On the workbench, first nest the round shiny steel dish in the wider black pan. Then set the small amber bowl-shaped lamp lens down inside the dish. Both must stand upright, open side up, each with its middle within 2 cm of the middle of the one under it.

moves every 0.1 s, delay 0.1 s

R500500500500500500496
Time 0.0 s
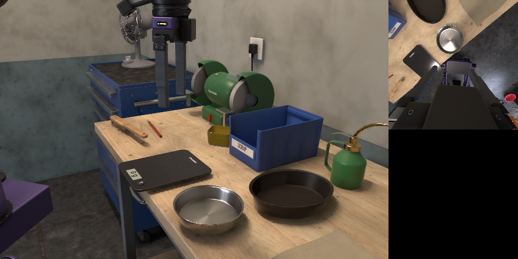C521 R491543403501600500470500404080e404491413

R500505498501501500500
R501514496503503499489
R503526492505506497500
R504536489506508496490
R504543487508510496500
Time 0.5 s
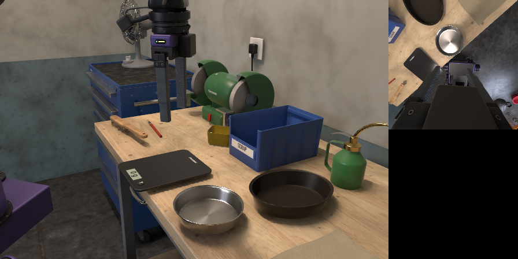C521 R492553400504600506463507407056e402490412

R504546485509511496490
R504548485509511495500
R505548485509511495491
R505546485509511495500
R505543486509510495497
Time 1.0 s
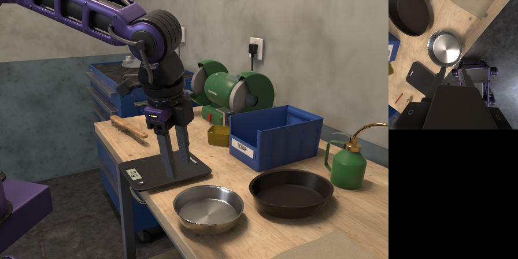C521 R494579392515597521446526420037e405492407

R503535489507508496500
R502525492504506498500
R501513496502503499500
R501505498501501499500
hold
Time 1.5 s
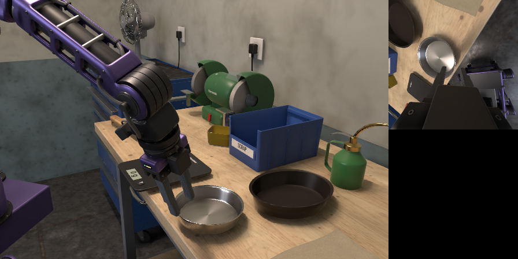C521 R495591388522594527441534427034e409494404

hold
R500500501
R501507502
R502516503
R504523505
R506526506
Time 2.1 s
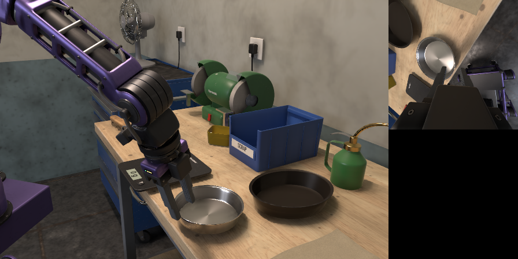C521 R496595389522594527441534427034e412495403

R505523506
R503517505500500500466
R502509503
R501504501
hold
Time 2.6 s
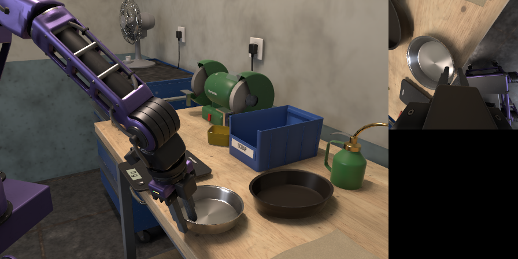C521 R498604391522594527441534427006e416497403

hold
hold
R500491500
R502482500
R507471503500502499500
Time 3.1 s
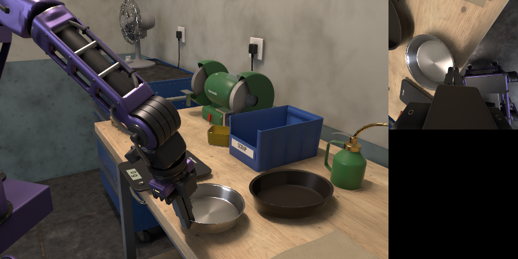C521 R498601391521594526441534427002e414496403

R513466507500504500500
R526470514501507500500
R539482520501511499500
R546494523501513499500
R547498524500513499500
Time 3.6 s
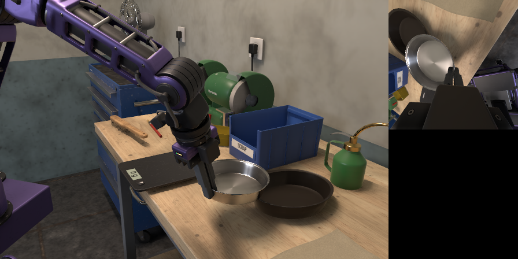C521 R514589399525594522430533437002e419498408

R547501523500513499500
R546501524501513499500
R542501521501512499500
R536501518501510499500
R526500514501508499500
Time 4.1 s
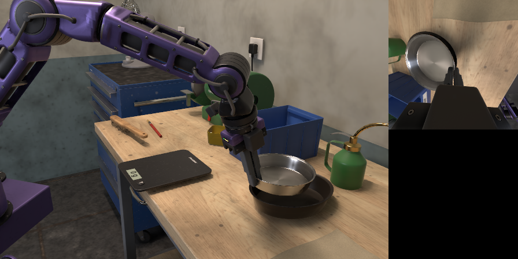C521 R537590411529594516417533455002e435509415

R518500508500505498500
R509499504500502498500
hold
R500499500
hold
R500500500
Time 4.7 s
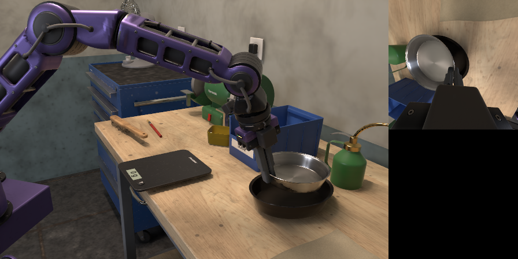C521 R542591413531594515415534459002e437512416

R501505502
R502512504
R502518504
R501520502
R501520501
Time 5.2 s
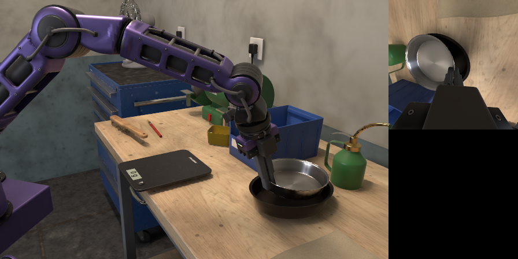C521 R543598415531594515415534459002e439514417

R500517500
R500512500
R500506499
R500503500
hold
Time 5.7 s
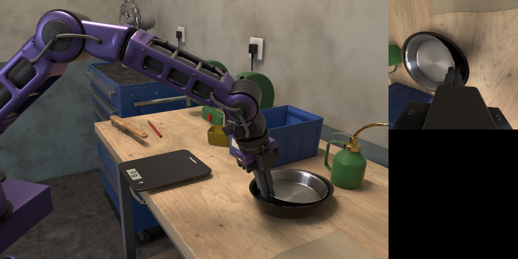C521 R543603415532594515416535459002e441515417

hold
R500499500500500499500
hold
hold
hold
R500500500500500500514
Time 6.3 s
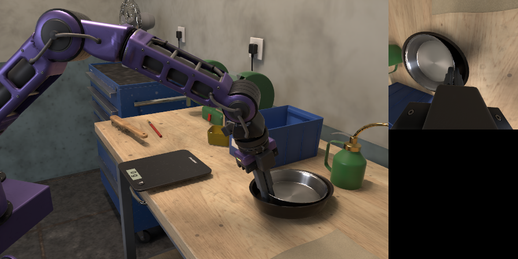C521 R543603415532594515416535459002e440515417

R500500500500500500510
hold
hold
hold
hold
R497493499501500501500
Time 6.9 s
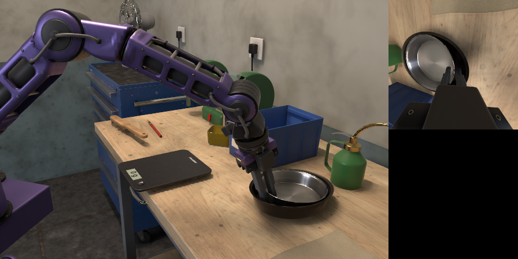C521 R543603415532594514416535459012e440515417

R494484498
R488473501499499500500
R483469508498497500505
R480476523496494500500
R479491537494491500500
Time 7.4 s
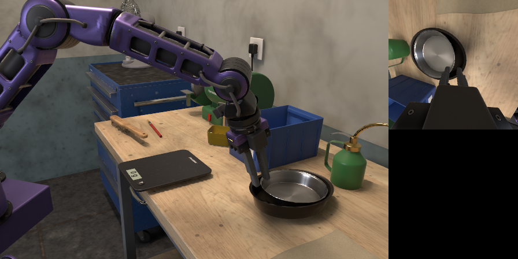C521 R536591419531594514418534454017e432507419

R478499547493489499500
R478500547493488499500
R479501547493488499500
R479501547493489499504
R479501547493489499500
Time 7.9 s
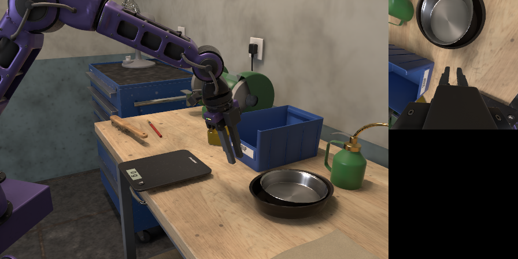C521 R525591444531595508430528434021e423502430

R479501547493489499500
R481501547493489499500
R483501548493489499504
R487501550493489499500
R491501551493488500500
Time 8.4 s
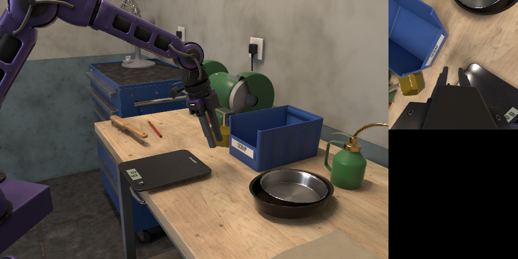C521 R516591468532595502445520419025e418501438

R496501551493488500500
R500501550494489499504
R504501547495490499500
R507501542495492499500
R507501531496494499500
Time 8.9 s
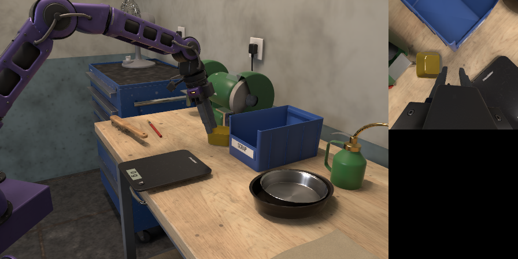C521 R516592495532595497463510408029e421508452

R505500521498495499500
R503499510
hold
R500500500500500500500
hold
R501501500
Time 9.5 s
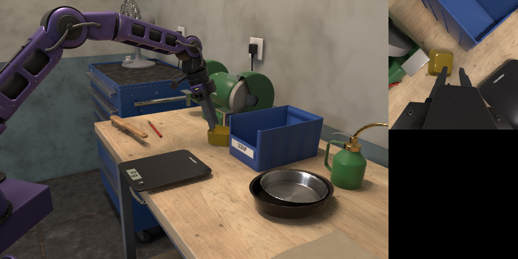C521 R517592503533594496468507405029e424514458

R503507502499501499500
R505514503499502499500
R507521503
R509524501500501499500
R508522500
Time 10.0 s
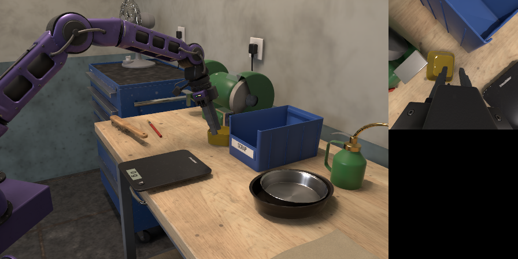C521 R520600504534594494466507406029e427519461

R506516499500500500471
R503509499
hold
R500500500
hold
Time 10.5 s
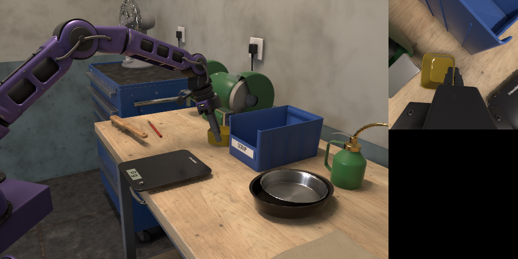C521 R522605504534594494466507406003e429521461

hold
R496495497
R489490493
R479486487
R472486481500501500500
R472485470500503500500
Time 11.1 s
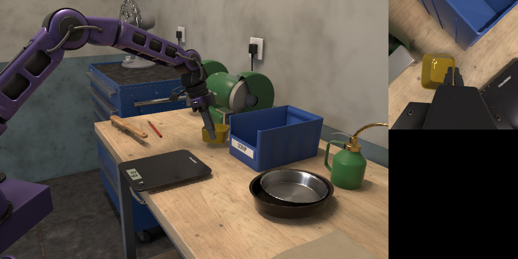C521 R516601499535594495466507406004e424515459

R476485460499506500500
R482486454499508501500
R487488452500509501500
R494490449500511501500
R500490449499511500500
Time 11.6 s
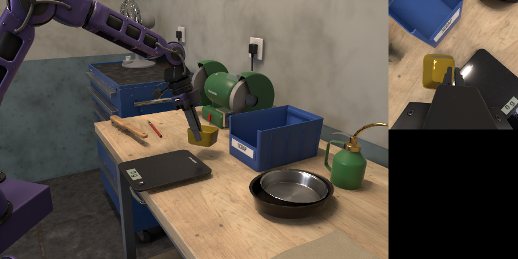C521 R505593474533594490452507412007e411499445

R510492451499511500500
R519494454500512500500
R529497458500512500500
R535499462500512500500
R538500463500512500500
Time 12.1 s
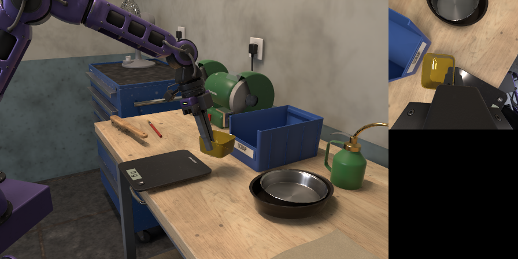C521 R515590451531594483436507423003e414499441

R538500465500511500500
R539501466500511500500
R539501465500511499500
R539501465500511499500
R537500466500511499500
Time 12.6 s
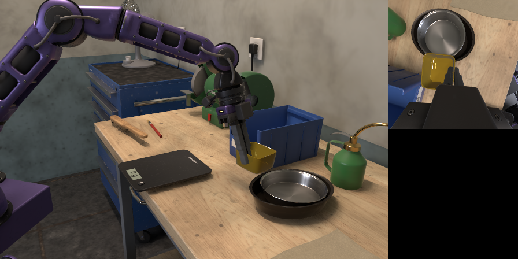C521 R535590432526594477421507439003e431510439

R534500469500510500500
R529500473500509500500
R521500481500506499500
R514500488500504499500
R507499494
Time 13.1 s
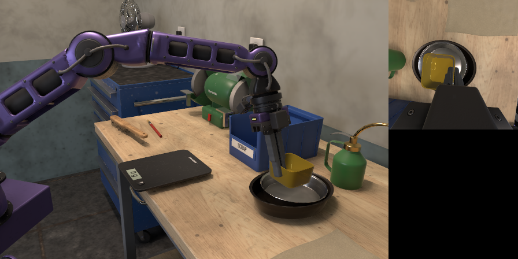C521 R551590418522594473412507453003e449528432

hold
hold
hold
R501508500
R501515499
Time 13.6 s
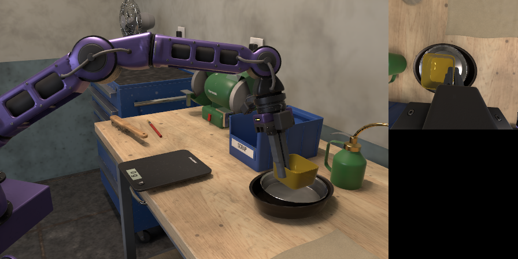C521 R551590417522594473412507453003e449529431

R501520499
R500520500
R500516501
R500510500
R500504500
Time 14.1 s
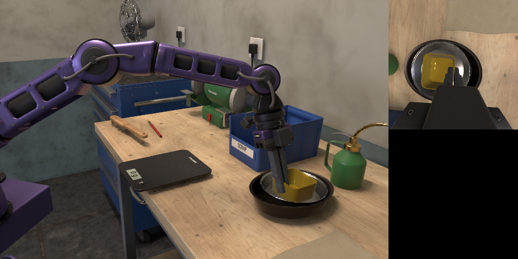C521 R552600417523594473412508453003e450530432

hold
hold
R500500500500500500500
hold
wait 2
R500501500500500500515
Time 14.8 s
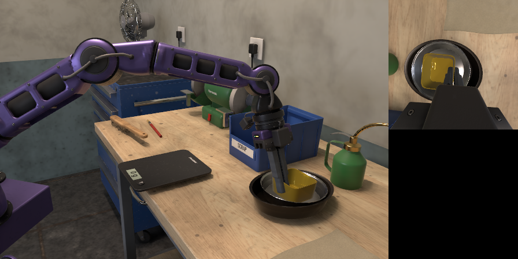C521 R552600417523593472412508453003e450530433

hold
hold
hold
R499496501
R497489503500500501500
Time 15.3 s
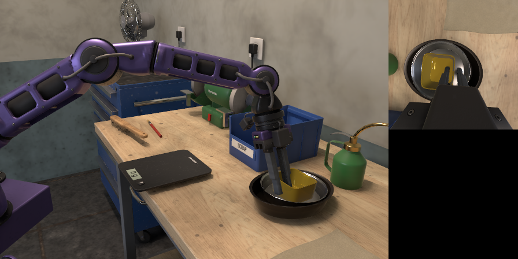C521 R552599417523593472412507453018e450530433

R495479506500500501513
R492466509
R491456511500500500540
R492452510500500500535
R493458508500500500535
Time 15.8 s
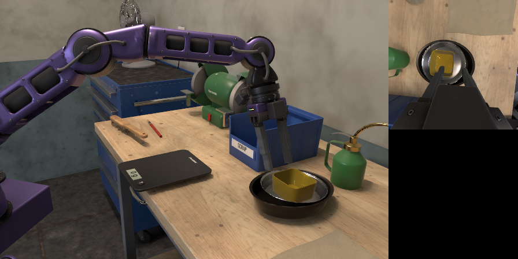C521 R548581422522594473412507453059e446525433

R495468506
R497480504
R499492501
hold
hold
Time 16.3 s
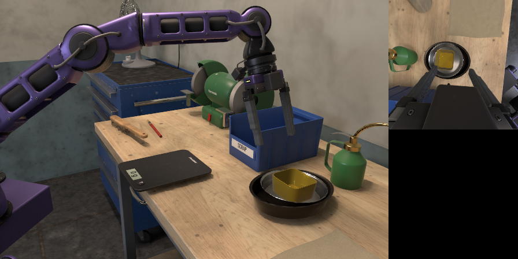C521 R546571423522594473412507453080e445523433

hold
hold
hold
hold
hold
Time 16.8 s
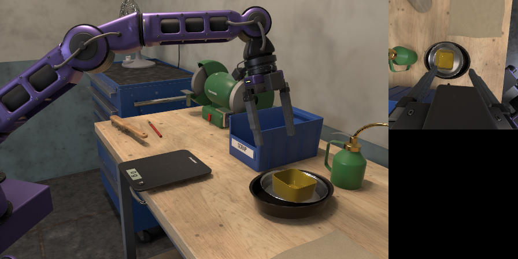C521 R546571423522594473412507453080e445523433

hold
hold
hold
hold
hold
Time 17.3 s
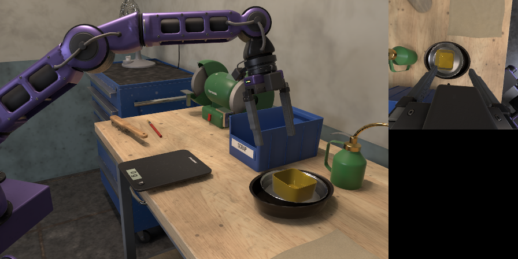C521 R546571423522594473412507453080e445523433

done
